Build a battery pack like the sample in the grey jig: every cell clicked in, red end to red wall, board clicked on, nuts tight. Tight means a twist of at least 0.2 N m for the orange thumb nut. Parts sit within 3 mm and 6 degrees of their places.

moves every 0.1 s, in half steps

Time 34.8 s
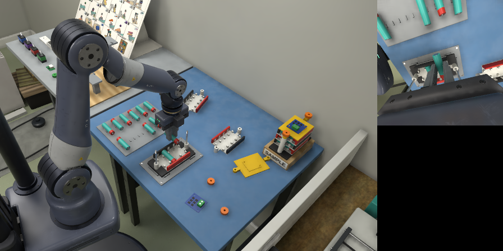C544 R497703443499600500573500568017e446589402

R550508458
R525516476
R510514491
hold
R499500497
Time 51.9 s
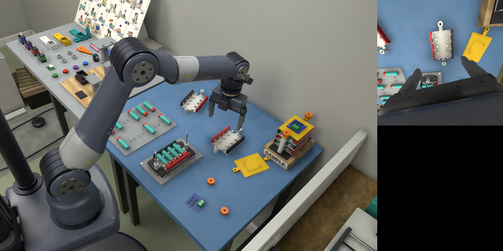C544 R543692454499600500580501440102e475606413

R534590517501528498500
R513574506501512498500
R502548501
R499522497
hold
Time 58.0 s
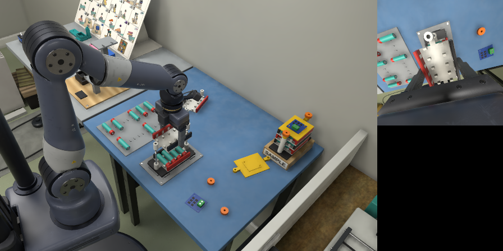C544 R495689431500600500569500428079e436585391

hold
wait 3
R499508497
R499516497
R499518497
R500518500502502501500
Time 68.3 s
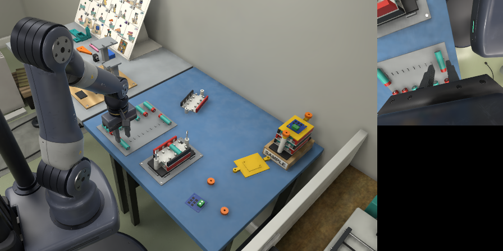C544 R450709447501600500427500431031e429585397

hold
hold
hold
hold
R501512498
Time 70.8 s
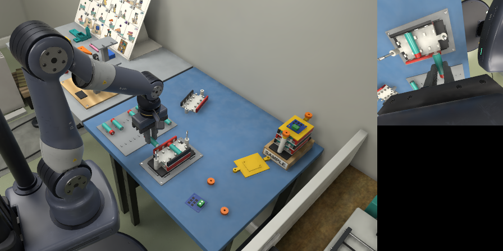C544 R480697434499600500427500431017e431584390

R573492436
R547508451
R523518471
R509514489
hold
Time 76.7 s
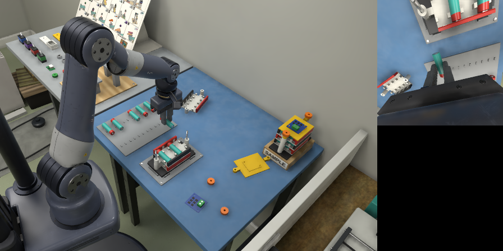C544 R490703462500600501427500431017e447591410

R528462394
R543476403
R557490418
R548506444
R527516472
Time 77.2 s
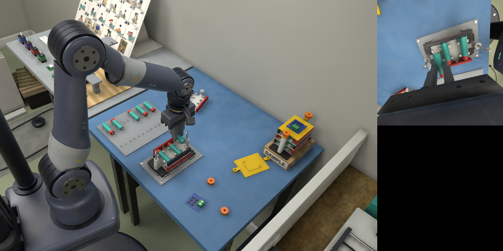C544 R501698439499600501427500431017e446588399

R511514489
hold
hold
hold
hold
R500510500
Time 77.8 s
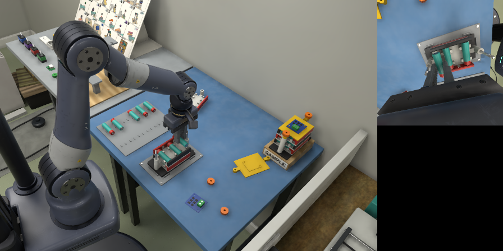C544 R502700438499600500427500431017e447588400

R500520500
R498524499
R498520499
R501512498
hold
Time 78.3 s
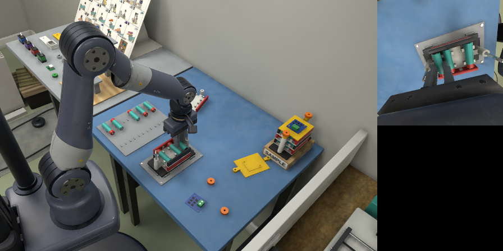C544 R502705438499600500427499431017e450590402

hold
R498498499
hold
hold
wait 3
R498498499500500500515
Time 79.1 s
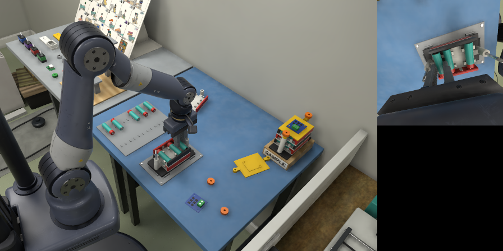C544 R502705438499600500427500431017e450590402

R498498499500500500505
hold
hold
R498490499
R497472501
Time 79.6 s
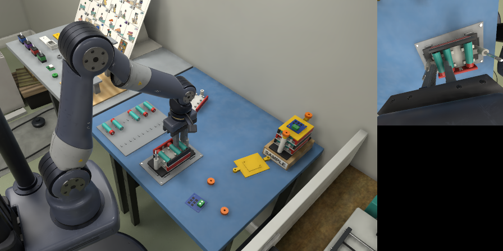C544 R501703438499600500427499431022e449589401

R478460517
R446462544
R415480562500500500509
R400504562
R390520559
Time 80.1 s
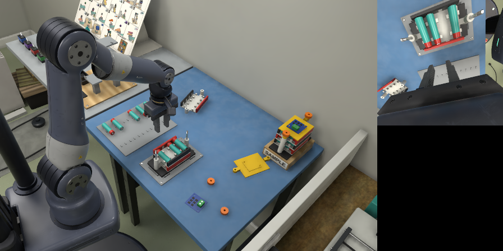C544 R483698451500600499427500431031e440587401

R387528556500502500500
R386530553
R385530551502502501500
R387528552
R389528551501502503500
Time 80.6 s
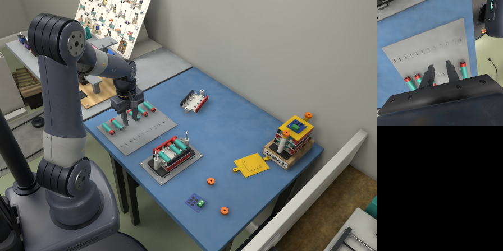C544 R452706466501600499426500433031e433588408

R405524544501502503500
R435518529
R461510516
hold
R497500501
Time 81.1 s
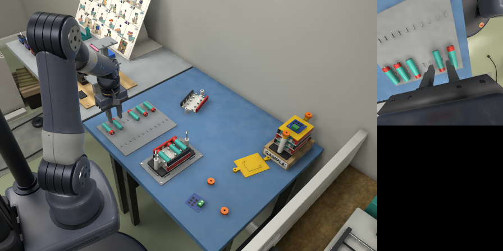C544 R440709472500600500426500433031e429589414

hold
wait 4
R503498497
hold
hold
hold
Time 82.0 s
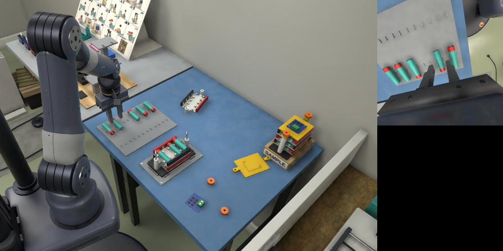C544 R440709472500600500426500433031e429589414

R503512499
R505524498500498500500
R505530498500496500500
R503528497500496500469
R502516496
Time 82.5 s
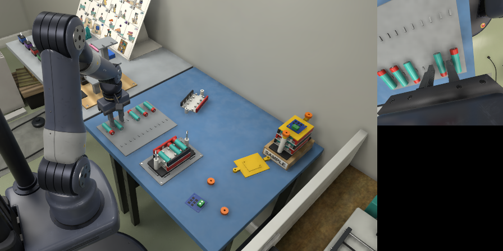C544 R441715472500600500427500432028e430591419

hold
hold
hold
hold
R502498496
R508488491
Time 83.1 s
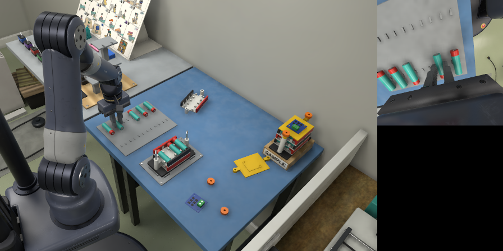C544 R441716471500600500427500431017e431591419

R522476483
R549466462
R574460445
R587460433
R593462429
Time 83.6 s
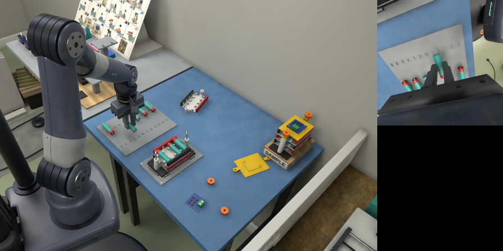C544 R458706459499600500427500431017e433587406

R594464427
R596464423
R595466425
R592468426
R588478422
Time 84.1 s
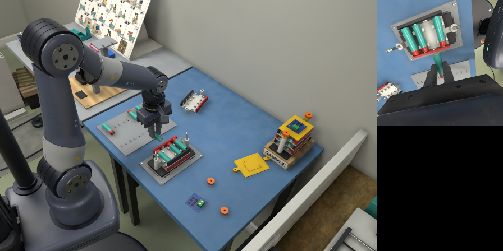C544 R483697440499600500427500431017e435585395

R581490423
R557508444
R532518466
R513514486
hold
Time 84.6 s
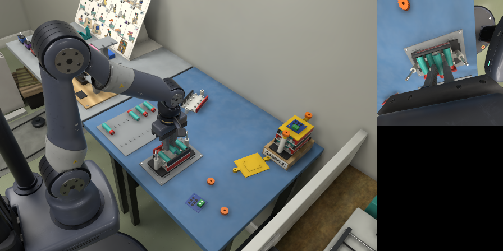C544 R493699429500600500427500431017e439586393

hold
hold
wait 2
R501510498
R501520498
R501524498
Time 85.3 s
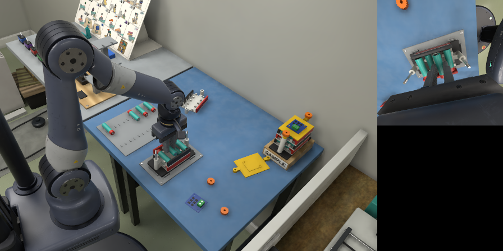C544 R493702429500600500427499431017e441586394

R499520497
R501512498
hold
hold
hold
R498500499500498500514
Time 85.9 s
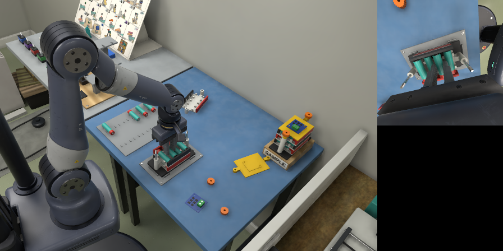C544 R493705429500600500427500431017e443587396

R498500499500498500505
hold
hold
R502492501500500500518
R504480502
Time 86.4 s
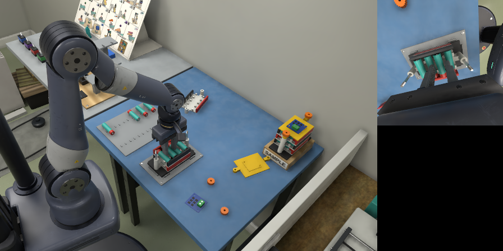C544 R493704429500600500428499431032e442587395

R511478509
R523490523
R524506525
R512516512
R504520502
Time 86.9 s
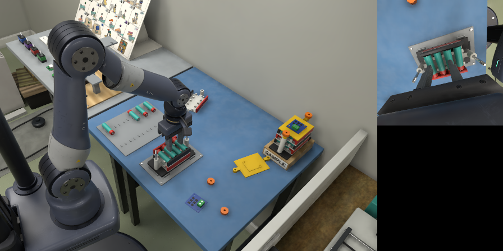C544 R498703434500600500428499431040e445588398

R499522497
R499524497
hold
hold
R499498497
R500478500
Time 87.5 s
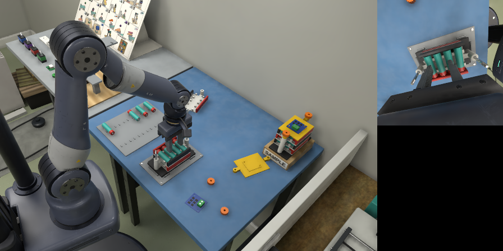C544 R497704433499600499428499431040e446588398

R501440507500494500500
R505414519500486500540
R513424551501464498540
R519454582500442500540
R524488602499430502540
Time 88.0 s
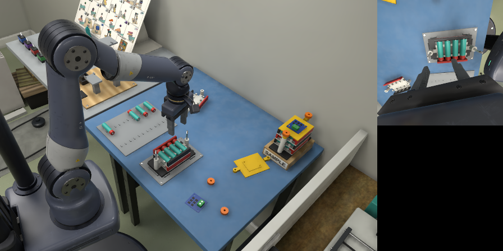C544 R500688444500600499448500415062e443587398

R526508607502426501540
R525518604502428501500
R526518602500428500500
R526518602501428498500
R527518605503426499500
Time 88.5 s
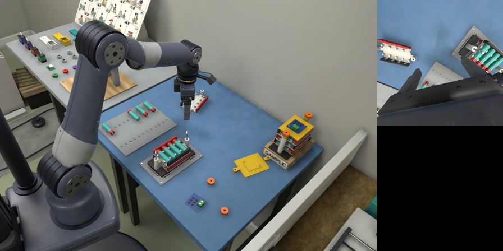C544 R507692473500600499514499401102e455597417

R526518602502428501500
R525518604502428501500
R525520604503426499500
R525524600503428499500
R522538586501440498500
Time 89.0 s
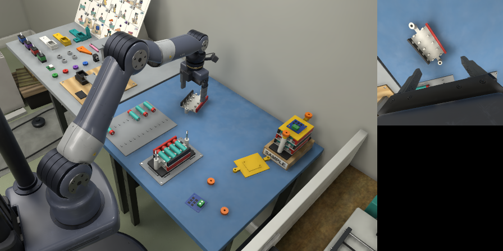C544 R514698501499600499573500432102e465614437

R517550568501452498500
R509548539502472501500
R505538513502488501500
R502520501
hold
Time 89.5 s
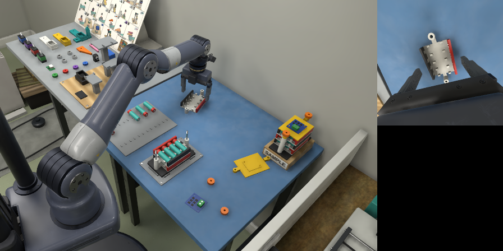C544 R517709512499600499588500452102e469627446

hold
hold
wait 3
R497496497
hold
hold
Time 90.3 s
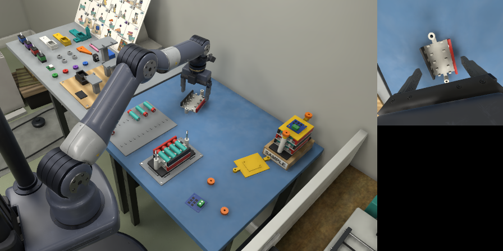C544 R517709512500600500588500452102e469627446

hold
R500516496
R500532496
R497540497
R497536497
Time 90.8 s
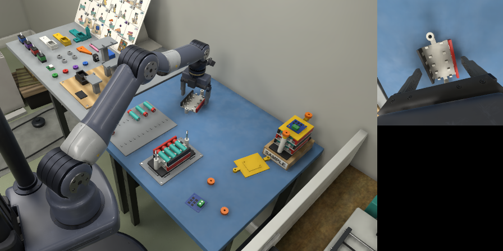C544 R517715511499600500588500452102e470628447

R497522497
hold
hold
R499498497500500500460
R501498498500500500460
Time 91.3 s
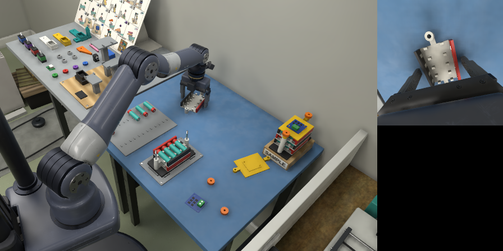C544 R517718511499600500588500452101e470629447

R499498497500500500460
R499498497501500498460
R499498497501500498460
R499498497500500500490
R499498497500500500490
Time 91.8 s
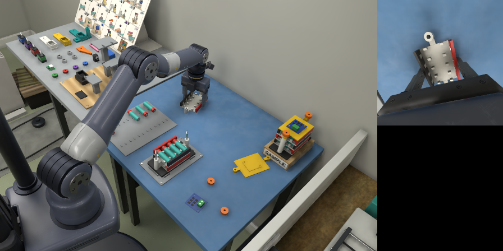C544 R517718511500600499588500452079e470629447

R499498497500500500490
hold
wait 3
R500480496
R498462490
R492438468502504501500
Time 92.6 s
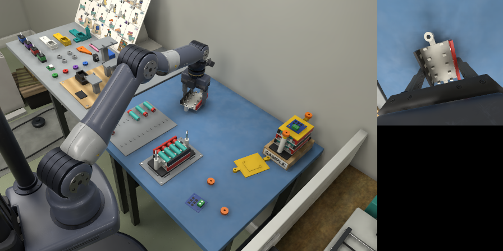C544 R516713510500600499587500452079e469627446

R485426444500508500500
R479432417500510500500
R472450397500510500500
R471462390500512500500
R470466387500512500500
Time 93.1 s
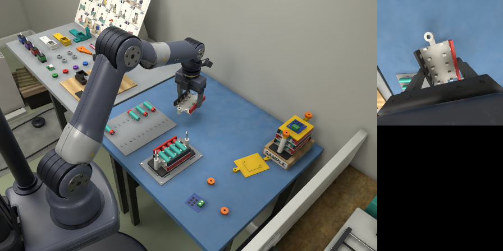C544 R510699486500600500582500443079e461606429

R469468384497512501500
R469466384497512501500
R469466384499512502500
R470468387500512500500
R472468388498512499500
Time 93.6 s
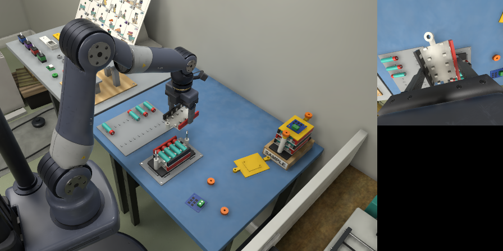C544 R501690455500600500575500434079e449591407

R470468387497512501500
R472476392499512502500
R473488399500512500500
R483508432498508499500
R493520466
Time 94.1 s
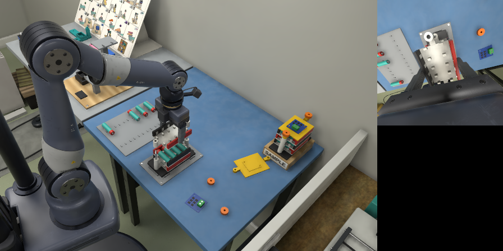C544 R495688432500600500569500427079e435585391

R498518488
R502506496
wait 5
R500500500
hold
R500500500
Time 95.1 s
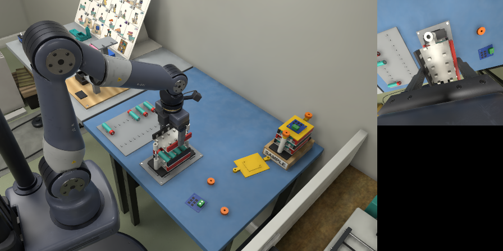C544 R495689431500600499569500428079e436585391

hold
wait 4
R500506500
R500514500
R500518500
R501518498
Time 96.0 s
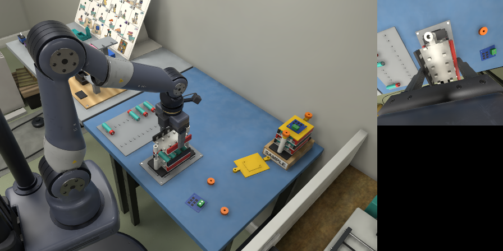C544 R495693432500600499569500428079e437585392

R501518498
R501516498
R498508499
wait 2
R499504497
R499502497
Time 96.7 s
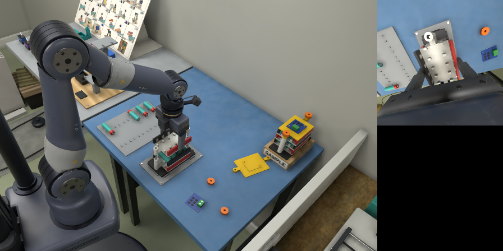C544 R495694431500600499569499428079e439586393

hold
R497500497
hold
R500500500
R502502501
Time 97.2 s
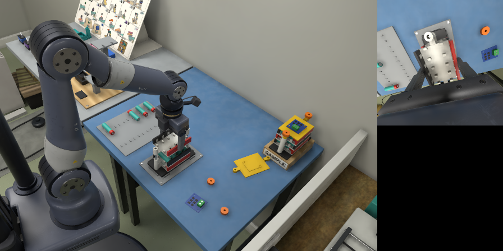C544 R495695431500600500569500428079e438586393

R500504500
hold
hold
R501500498502500501500
hold
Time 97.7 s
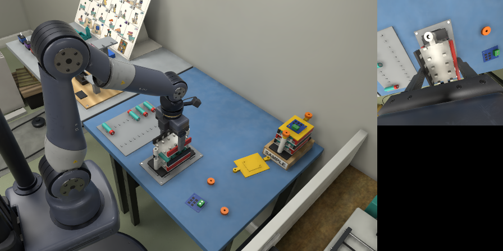C544 R495696431500600500569500428079e439586393

hold
R500508500
R498518499
R501526498
R501526498
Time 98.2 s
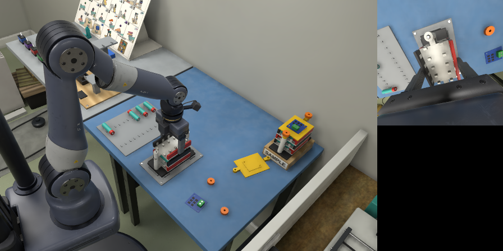C544 R495700431500600500569500428079e441586395

R501522498
R499514497
R499506497
hold
hold
R500504500500500500517
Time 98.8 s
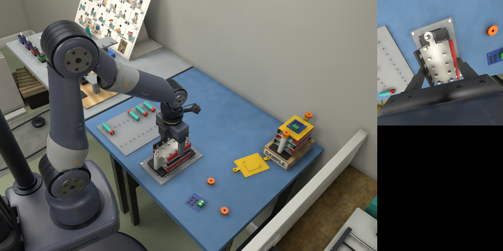C544 R495702431500600500569500428079e443587396

hold
hold
hold
R499498497
hold
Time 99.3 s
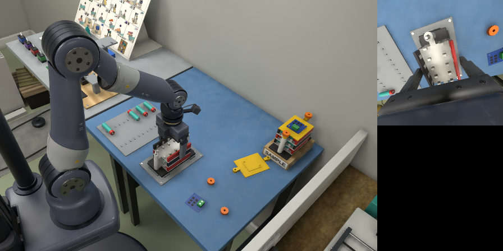C544 R495703431500600500569500428096e443587396

R501490498
R500476500
R495450502500504500500
R487422505500510500500
R465420516500524500460
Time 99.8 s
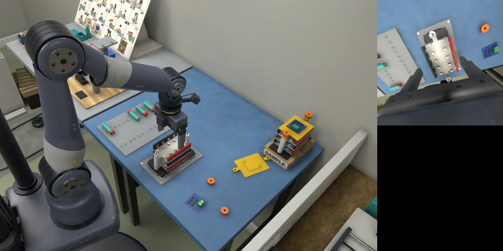C544 R493690432500600500565500424096e437585392

R434448533499546502460
R410482548499564502460
R401510553500570500460
R398526554502572501460
R399530553501572503466
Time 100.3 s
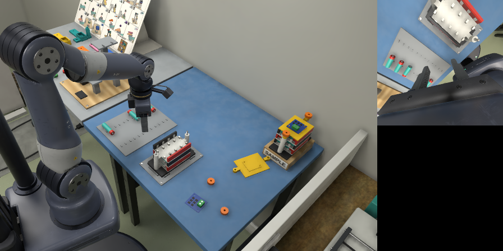C544 R469689446501600500510500400052e427584388

R401530553501572503500
R400530555502574501500
R397532554502574501500
R399534553501572503500
R410542547501564503500
